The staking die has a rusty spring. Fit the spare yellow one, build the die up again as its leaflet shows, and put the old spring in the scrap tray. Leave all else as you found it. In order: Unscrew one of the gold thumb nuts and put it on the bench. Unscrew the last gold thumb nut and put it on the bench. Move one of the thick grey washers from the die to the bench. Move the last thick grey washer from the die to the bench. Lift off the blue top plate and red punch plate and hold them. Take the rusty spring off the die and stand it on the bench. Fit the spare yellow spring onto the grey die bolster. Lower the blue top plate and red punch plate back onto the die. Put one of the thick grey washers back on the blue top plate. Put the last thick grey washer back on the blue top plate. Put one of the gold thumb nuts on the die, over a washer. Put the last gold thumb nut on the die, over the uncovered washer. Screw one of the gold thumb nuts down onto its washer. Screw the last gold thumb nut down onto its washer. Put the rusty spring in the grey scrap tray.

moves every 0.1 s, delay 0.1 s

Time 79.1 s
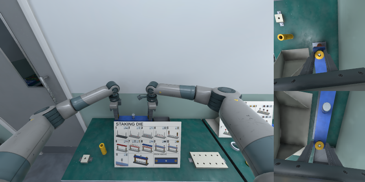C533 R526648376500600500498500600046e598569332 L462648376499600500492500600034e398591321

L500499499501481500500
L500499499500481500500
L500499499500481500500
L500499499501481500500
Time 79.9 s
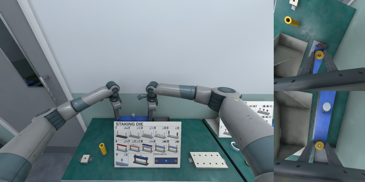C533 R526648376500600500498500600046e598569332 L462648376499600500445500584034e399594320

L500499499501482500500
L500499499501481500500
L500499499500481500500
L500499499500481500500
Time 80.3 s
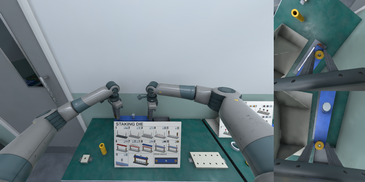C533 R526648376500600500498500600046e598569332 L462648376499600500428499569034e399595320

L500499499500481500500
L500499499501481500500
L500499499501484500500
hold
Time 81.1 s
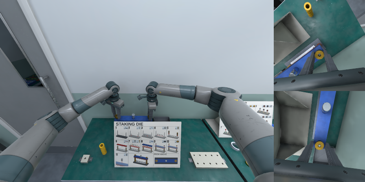C533 R526648376500600500498500600046e598569332 L462648376499600500412499548034e400597320

L500499499500477500500
L500499499501462500500
L500499499501454500500
L501499499501451500500
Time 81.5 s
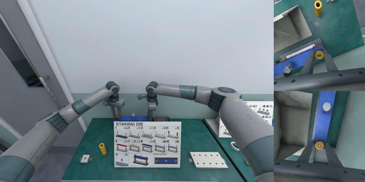C533 R526648376500600500498500600046e598569332 L462648376499600500401499512034e401600319

L501499499500451500500
L501499499500451500500
L500498498501451500500
L500498498501451500500
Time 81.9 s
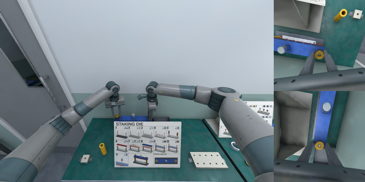C533 R526648376500600500498500600046e598569332 L462648376499600500411499453034e404604318

L500498498501451500500
L500498498500451500500
L500499499501451500500
L500499499501451500500
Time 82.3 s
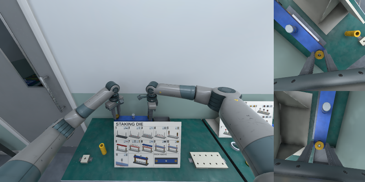C533 R528646378500600500499500600046e600567333 L464646378499600500446499416034e408606320

L500499499501451500500
L500499499500451500500
L500499499500459500500
L500499499501475500500
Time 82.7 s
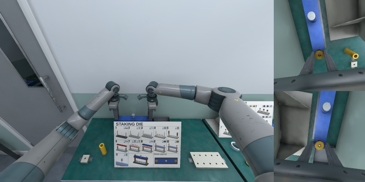C533 R526648376500600500498500600046e598569332 L462648376499600500510500401034e411613316

hold
L500499498500497500500
hold
hold
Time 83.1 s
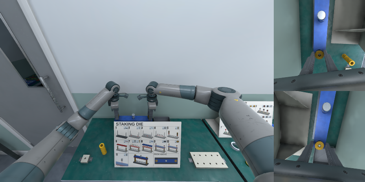C533 R526648376500600500498500600046e598569332 L462648376499600500520500402034e411613316

hold
L500499499
L500498499
Le498494503
hold
L500497499e496492503
L500499499e502499501
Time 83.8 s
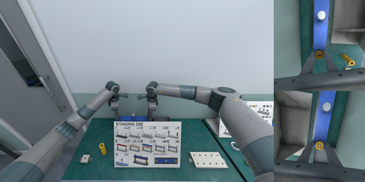C533 R526648376500600500498500600046e598569332 L462648376499600500520500402034e410611317

hold
hold
hold
hold
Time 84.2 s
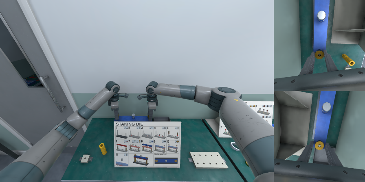C533 R526648376500600500498500600046e598569332 L462648376499600500520500402034e410611317

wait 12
L500499499500500500518
hold
hold
hold
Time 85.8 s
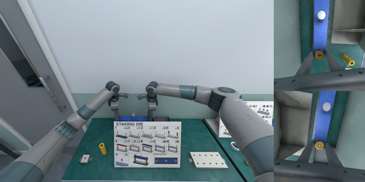C533 R526648376500600500498500600046e598569332 L462648376499600500520500402052e410611317

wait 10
L500499499500503500500
L500499499500514500500
L500499499500526500500
L500499498500534500500
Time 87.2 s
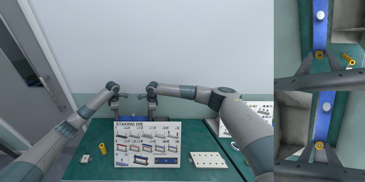C533 R526648376500600500498500600046e598569332 L462648376499600500514500401052e409611317

L499499498500537500500
L499499498500538500500
L499498499500537500500
L500498499499537500500
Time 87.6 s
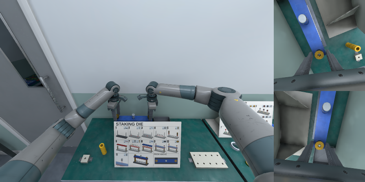C533 R526648376500600500498500600046e598569332 L462648376499600500465500406052e406607318

L500499499499537500500
L500500499499538500500
L499499499500538500500
L499499499500537500500
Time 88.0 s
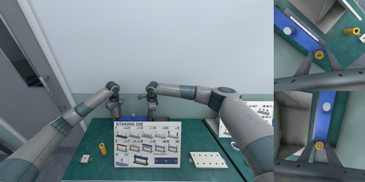C533 R526648376500600500498500600046e598569332 L462648376498600500427499432052e404604318

L500499499500537500500
L501499499499537500500
L500498499499538500500
L500499499499537500500
